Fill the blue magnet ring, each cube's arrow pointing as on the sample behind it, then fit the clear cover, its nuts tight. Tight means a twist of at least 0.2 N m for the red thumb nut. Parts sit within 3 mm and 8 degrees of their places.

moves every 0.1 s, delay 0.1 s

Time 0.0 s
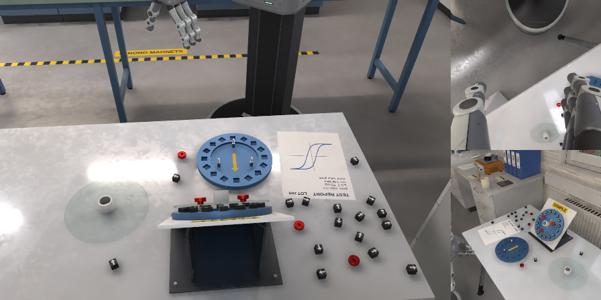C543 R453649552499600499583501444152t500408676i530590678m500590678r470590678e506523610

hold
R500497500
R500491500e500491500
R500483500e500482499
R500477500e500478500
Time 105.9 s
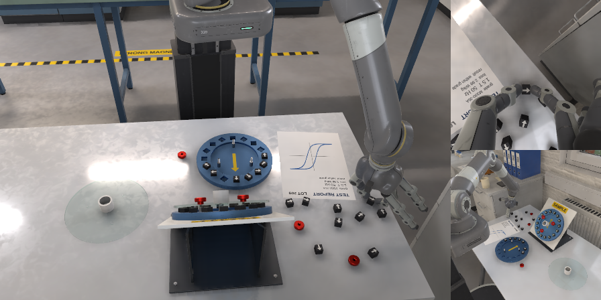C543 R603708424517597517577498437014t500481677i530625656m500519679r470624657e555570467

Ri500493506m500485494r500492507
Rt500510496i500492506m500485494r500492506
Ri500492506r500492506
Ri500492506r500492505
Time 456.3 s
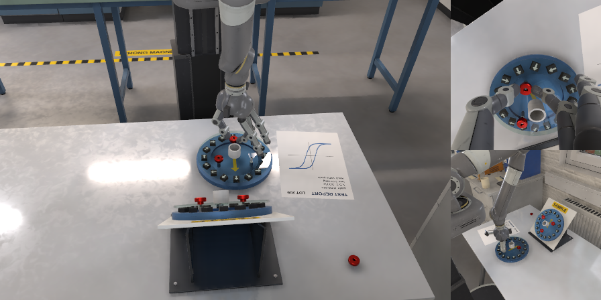C543 R506701480498600499588501453021t500477675i530600674m500520678r470601674e500544439

Rt500508497i500496501m500486495r500498500
Rr500498501
Rt500504499i500499500m500493498r500499500
Rt500499500i500503499m500499500r500501500
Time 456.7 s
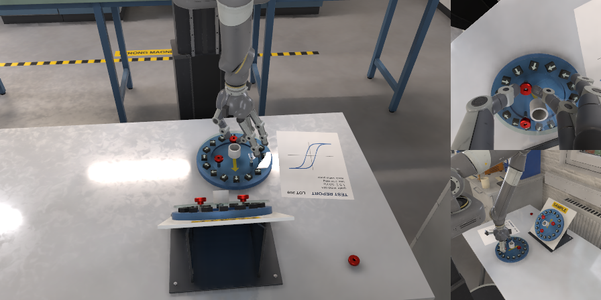C543 R506701480498600499587501450021t500477675i530595676m500521678r470597675e500544438

Rt500498500m500501500
Rt500497500m500502500
Rt500496500m500503500
hold
Rm500502499
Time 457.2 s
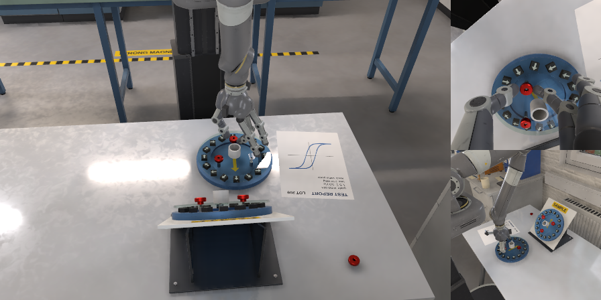C543 R505701480498600499587501450028t500473676i530598675m500525678r470599675e499544438

Ri500507496m500502500r500508496
Rt500499500i500515491r500515491
Rt500499500i500520488r500519487
R500500500500490500500i500518488m500501500r500516488
R500500500500472500500t500499500i500512491r500512491e520497504
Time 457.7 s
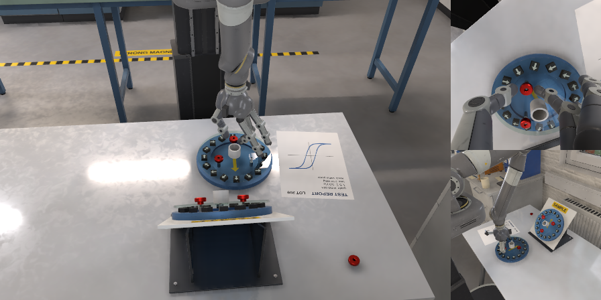C543 R505701480498600499587501450032t500471676i530611667m500527678r470611668e500544438

R501500500500459500500i500507494r500507494
R500500500500455500500r500504496
R500500500500455500500r500502498
R501500500500456500500
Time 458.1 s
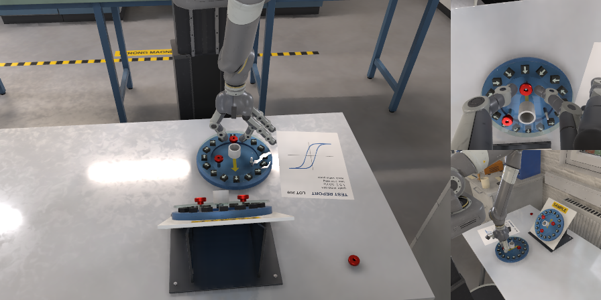C543 R505702480499600498600501503033t500471676i530623658m500527678r470623659e511543441

R501500500500456500500i500501499r500501499e535500513
R500500500500456500500e534502514
R500500500499466501500e528502513
R500500500499484501500e514502507
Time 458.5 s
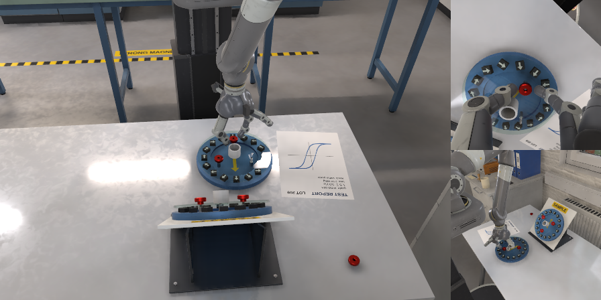C543 R505702479501600499575500566033t500471676i530624657m500527678r470624657e526543447

R500500500500497500500e504500502
hold
hold
hold
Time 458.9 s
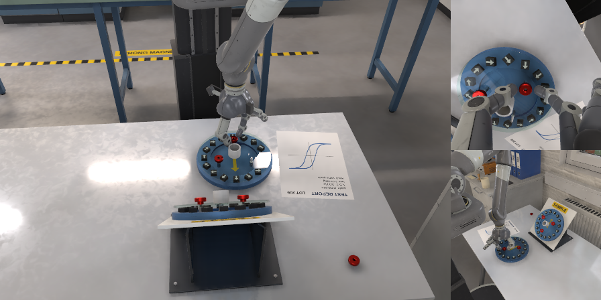C543 R505702479501600498565501576033t500471676i530625657m500527678r470624657e530543449

Rt500505500m500495500
hold
Rm500495500
Rt500501500m500499500
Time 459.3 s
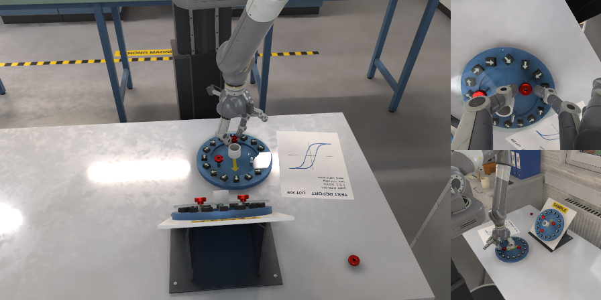C543 R505702479501600498565501576027t500473676i530625657m500524678r470624657e530543449

Rt500506498i500497502m500491497r500498502
Rt500513495i500493506m500480492r500495504
Rt500518493i500493506m500474488r500493506
Rt500516494i500492506m500476490r500492506
R500500500500510500500t500516494i500492506r500492506
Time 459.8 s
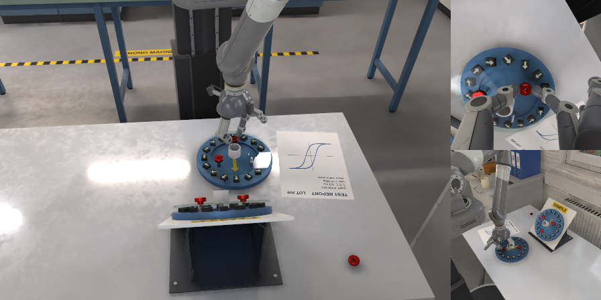C543 R505702479501600498565501576021t500476675i530618662m500520677r470619661e530543449

R500499500500529500500i500492506r500492506
R500499500500541500500i500492505r500492505
R499499500500545500500i500492505r500492505
R500499500500545500500i500492505m500477491r500492505e461499486
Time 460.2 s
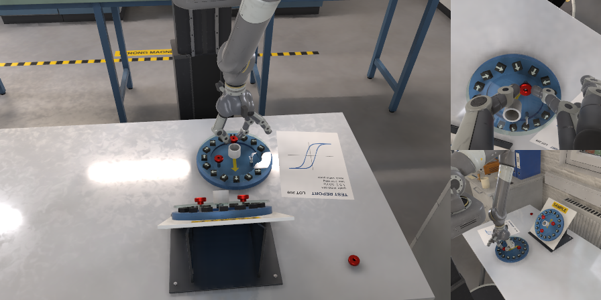C543 R505702480499600498592501539020t500476675i530608669m500520677r470610668e523543445

R500499500500544500500t500515495i500492505r500492505
R500499500500544499500i500492504m500478491r500492504
R500499500500544499500t500514495r500492504
R499499500500534500500i500496502m500479492r500493503
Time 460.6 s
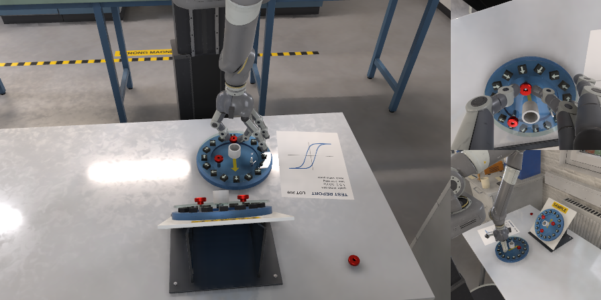C543 R505702480498600498596501471021t500477675i530599675m500520677r470600673e507543440

R499499500500516500500t500513495i500496501m500480492
Rt500512496i500497501
Rm500481493r500499501
Rt500511496m500482493
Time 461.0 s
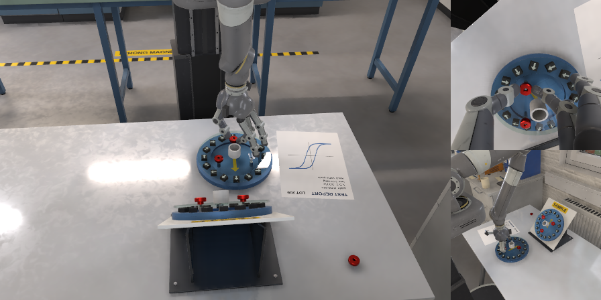C543 R506702480498600499587501450021t500477675i530594676m500521677r470595676e500544438

Rt500506498m500491497
Rt500499500m500499500r500500499
Rt500498500m500501500r500500499
Rt500497500m500502500
Rt500496500m500503500r500501500
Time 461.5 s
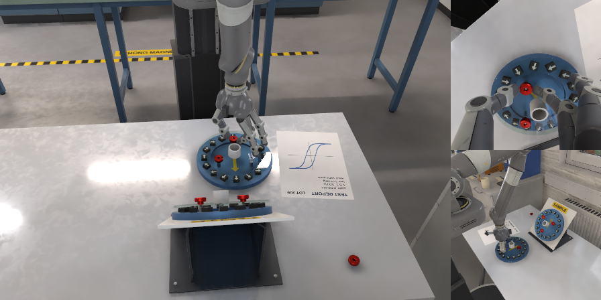C543 R505701480498600499587501450025t500475675i530594676m500523678r470594676e499544438

Ri500502499r500502499
Rt500498500
Rt500499500i500514493m500502500r500513494
R500500500500490500500t500499500i500517491r500516491
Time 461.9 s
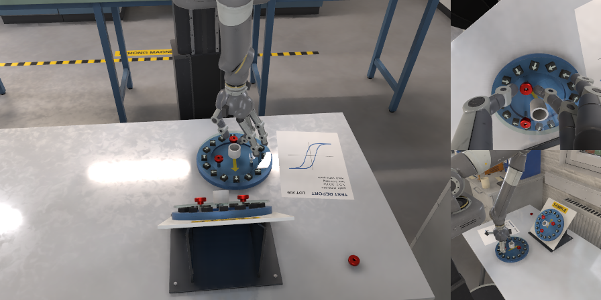C543 R505701480498600499587501450030t500472675i530596675m500525678r470596675e499544438

R500500500500472500500i500521488r500521488e520497504
R501500500500459500500i500517488m500501500r500515490e530497507
R501500500500455500500i500512491r500512491
R500500500500455500500i500507494r500506495
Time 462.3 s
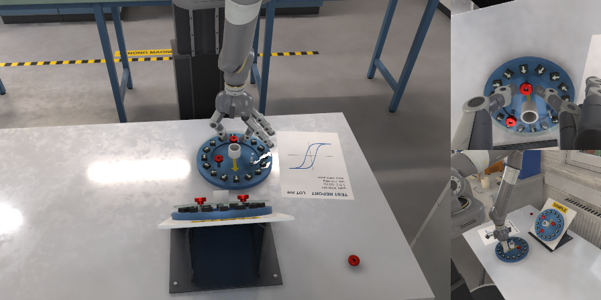C543 R505701480499600498600501494032t500471675i530619662m500527678r470620662e507543440

R500500500500456500500
R500500500500456501500i500501499r500505496
R500500500500456501500i500503497e536501515
R500500500500466500500
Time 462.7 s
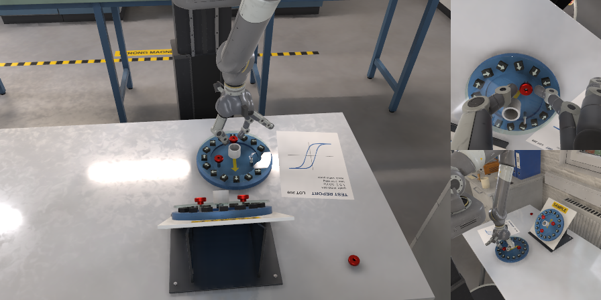C543 R505702479500600498580501559033t500471675i530622660m500527678r470623658e523543445

R499499500500485500500r500501499
hold
R500500500
hold
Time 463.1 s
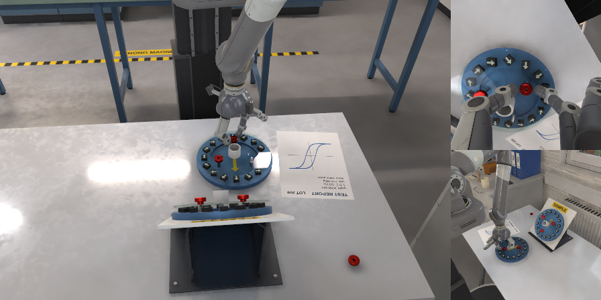C543 R504701479501600498565501576033t500471675i530622659m500527678r470625657e529543448

hold
hold
R500501500
hold
hold
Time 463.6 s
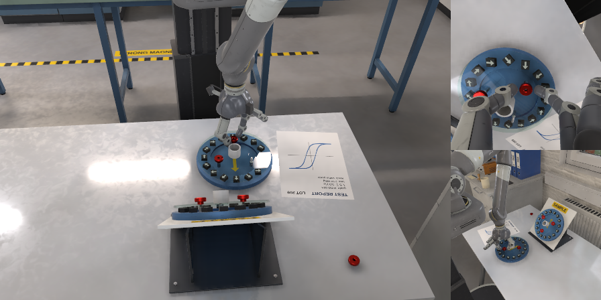C543 R504702479501600498566501575033t500471675i530622659m500527678r470625657e529543448

hold
Rt500504501i500503498m500495500
hold
Rt500504500m500495500
Ri500501499m500496499
Rt500508497i500496504m500487495r500496503
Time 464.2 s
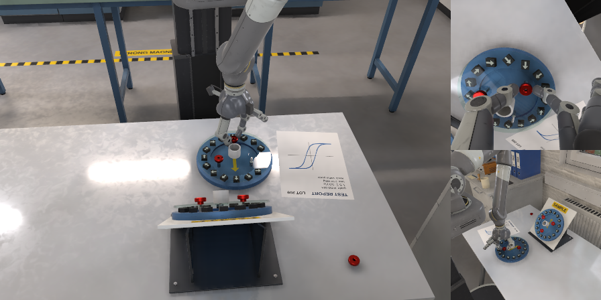C543 R505702479501600498566501575025t500474676i530624657m500523678r470625657e529543448

Rt500513495i500493506m500479492r500493506
R499500499500510500500t500514495m500478492r500493506
R499499499500528500500t500514495i500492506m500479492r500492506
R499499499500541500500i500492506r500492506
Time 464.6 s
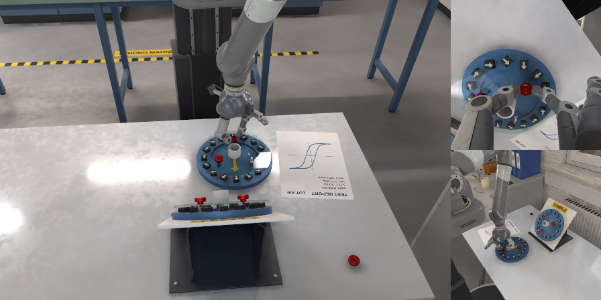C543 R505702479500600498574501567021t500477675i530618663m500521677r470618662e528543448

R500499500500545500500t500512496i500492506r500492506
R500499500500545500500t500511496i500492505m500480492r500492505e463499487
R500499500500545500500i500492505m500481493r500492505e461500488
R500499499500545500500t500510496i500493504m500482493r500492505e461501490
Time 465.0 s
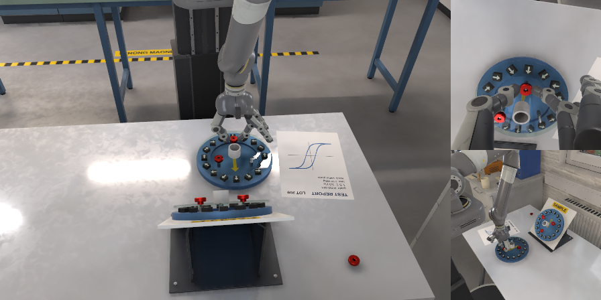C543 R505702480499600498600501506021t500477675i530608670m500521678r470608669e514543442

R499499500500545500500i500492504m500483494r500492505
R499499500500534500500t500510497
R499499500500516499500i500494503r500497502
Ri500494503r500499500
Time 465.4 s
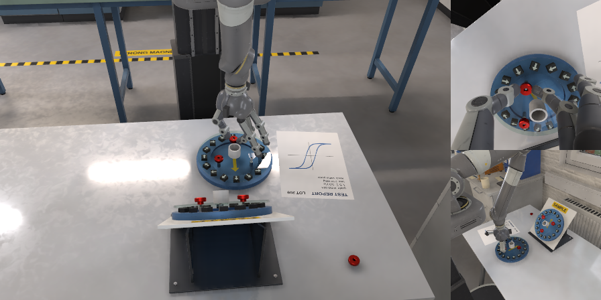C543 R506702480498600499587501451021t500477675i530600674m500521678r470600675e500544439

R500499500500499500500
Rt500509497m500484494
Rt500508497m500485495r500498501
Rt500504499m500492498r500499501
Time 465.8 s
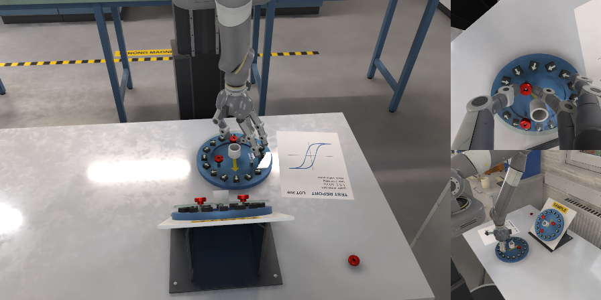C543 R506702480498600499587501450021t500477676i530595676m500521678r470599674e499544438

Rt500501500i500501500m500500501r500500501
Rt500499500m500501500r500501500
Rt500497500m500502500
Rt500496499m500503499
Rm500503499
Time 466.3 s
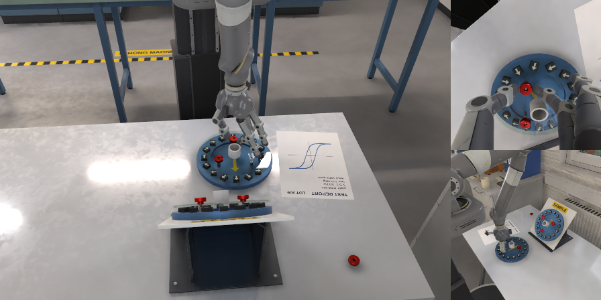C543 R505701480498600499587501450025t500475676i530596676m500523678r470599675e499544438

Rt500497500i500505497r500505497
Ri500514492m500502500r500515490
R500500500500490500500i500517490r500517489
R500501500500472500500i500516490r500517488
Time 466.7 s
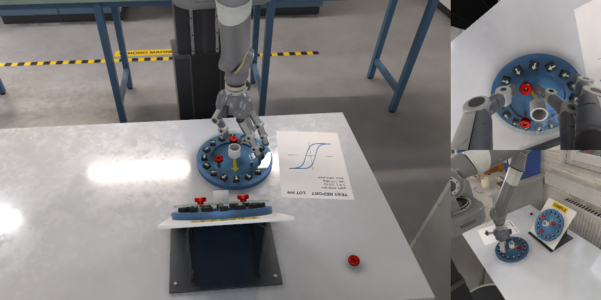C543 R506701480498600499587501450031t500472675i530601674m500526678r470604672e499544438

R500501500500459500500t500499500i500514489r500512491
R500500500500455500500i500512491m500501500r500507494e535498509
R500500500500455500500r500505496e534498510
R499500500500456500500i500505496r500503497e535500512
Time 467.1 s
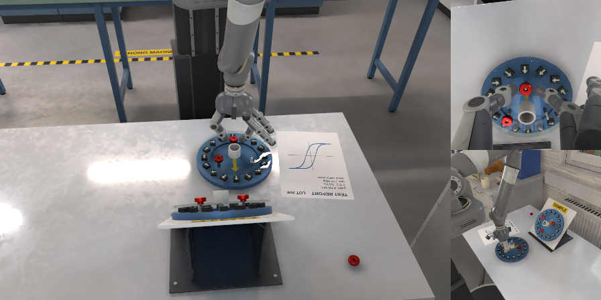C543 R505702480499600498600501503032t500471676i530619661m500527678r470621660e511543441

R500500500500456501500e537501514
R501500500499456501500r500502498
R501501500499466500500r500504496
R500501500500484500500
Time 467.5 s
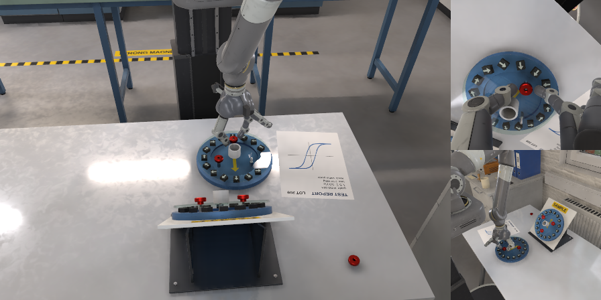C543 R505702479500600498575501566033t500471676i530624657m500527678r470622660e526543447

hold
hold
hold
Rt500504500m500496500r500503497
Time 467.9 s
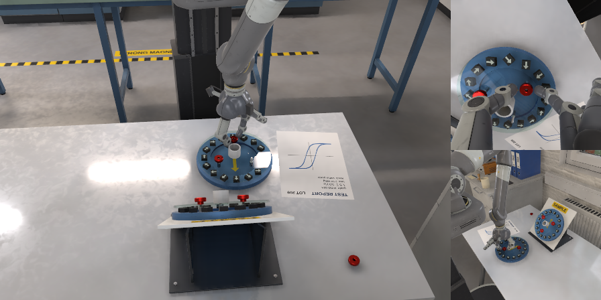C543 R505702479501600498565501576033t500471676i530624657m500527678r470622659e530544448

hold
R500500500500511500500t500504500m500496500
R500500500500529500500t500504500m500496500r500503497
R500500500500541500500t500509497i500497502m500485495r500501499
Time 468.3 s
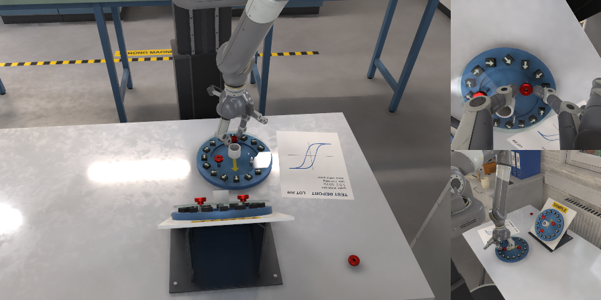C543 R505702479500600498570501571027t500474676i530624657m500524678r470621660e529544448

R500499500500544500500t500519493i500494505m500471488r500498502e463498486
R500499499500545500500t500521491i500493506m500468485r500494505
R500499499500545499500t500515494i500492506m500478490r500491507
R500499499500544499500t500513495i500492506m500480492r500491507
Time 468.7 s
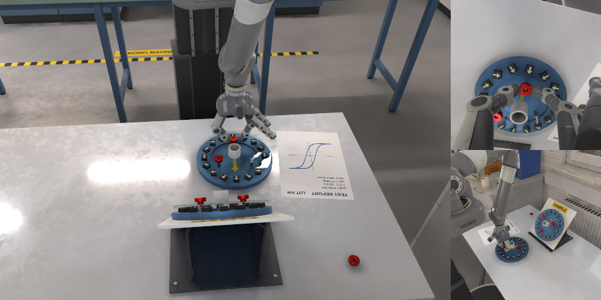C543 R505702480499600498599502514020t500477675i530619661m500520677r470619662e514543442

R500499500500544500500t500512495i500492506m500481492r500493505
R500499500500534500500t500512496i500492505m500482493
R500499500500515499500i500492505r500498501
R500499500500503499500t500512496i500492505
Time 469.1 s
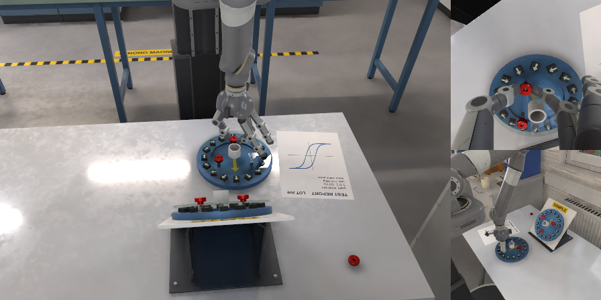C543 R506702480498600499588501453020t500477675i530610668m500520677r470608670e501544439

Ri500492505
hold
Rm500483493
Rt500511496r500504497
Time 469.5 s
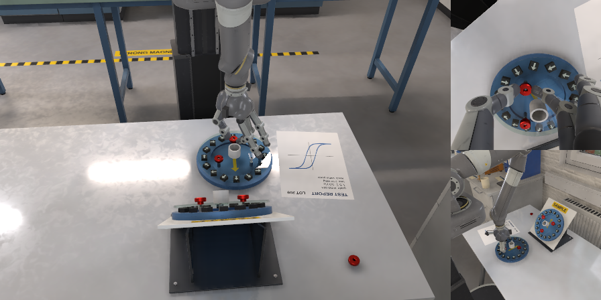C543 R506702480499600499587501450020t500476675i530601674m500520677r470603673e499545438

R500498500
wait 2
Rt500509497m500487495r500505497
Rt500503499m500496499r500502499
Rt500499500m500501500r500501500
Rt500498500m500502500
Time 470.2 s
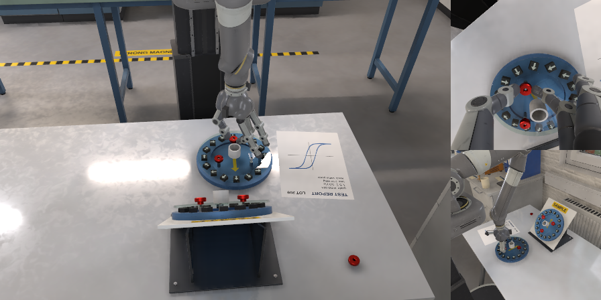C543 R506702480499600499587501450021t500476675i530599675m500521677r470603674e499544438

Rt500497500m500503500
Rt500497500r500499501
Rt500497500i500505497m500503500r500503498
Rt500498500i500512492r500511493
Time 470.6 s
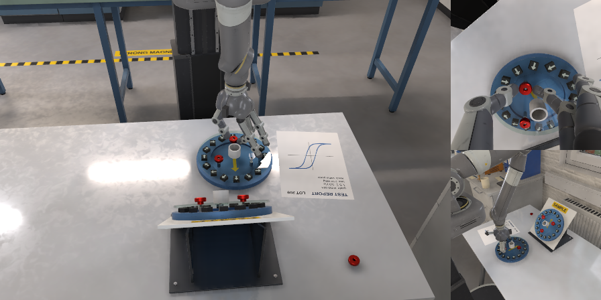C543 R506702480499600499587501450027t500473676i530599675m500524678r470602674e499544438

R500500500500496500500i500518488m500502500r500509494e501500500
R500500500500477500500t500499500i500516489m500502500r500516489e517498503
R499500500500458500500i500513490r500510493e534496507
R500500500500449501500i500508493e542496511
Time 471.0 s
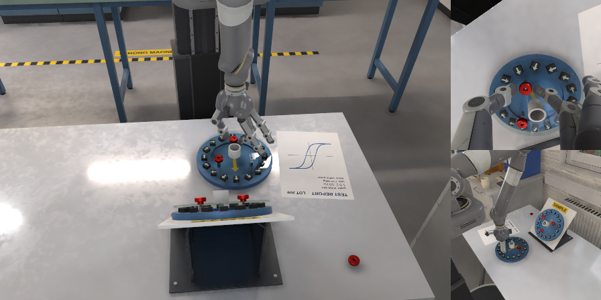C543 R505702480499600499593501464032t500471676i530615665m500526678r470610669e502544439

R500500501500447501500i500506495r500510492e544498513
R500500501500447500500r500506494
R500500500500452500500r500507494
R500501500499471501500
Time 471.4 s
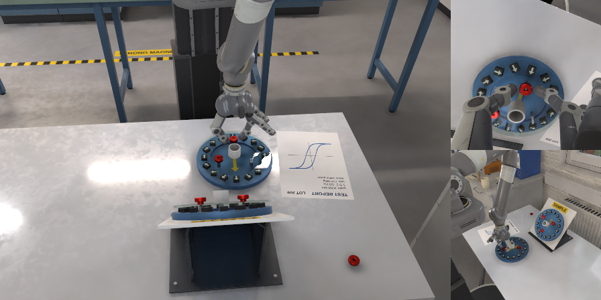C543 R505702480500600498591500542033t500471676i530624657m500527678r470621660e520543444

R500500500499490501500
R500500500500499500500
hold
hold
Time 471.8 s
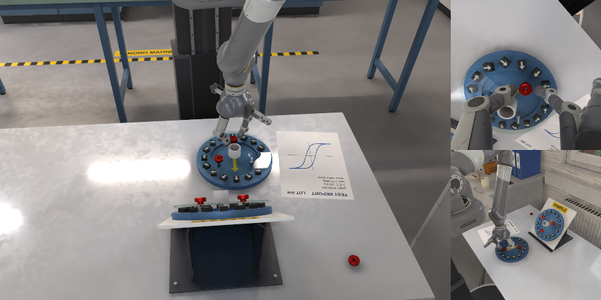C543 R505702479500600498576501565033t500471676i530625657m500527678r470625657e527543447

hold
hold
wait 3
Rt500504500m500496500
hold
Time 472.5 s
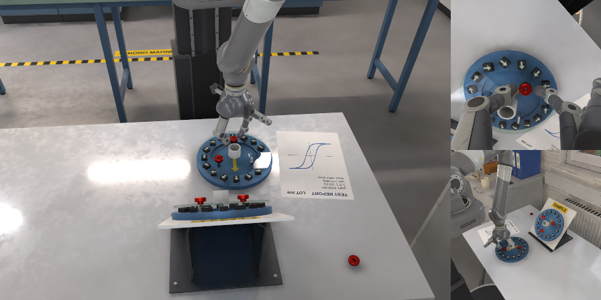C543 R505702479500600498576501565033t500471676i530625657m500527678r470625657e527543447

Rt500504500m500496500
Rt500504500m500496500
Rt500504500m500496500
Rt500499500m500499500
Rt500509497i500497503m500486495r500498502
Rt500520492i500493506m500471487r500495505
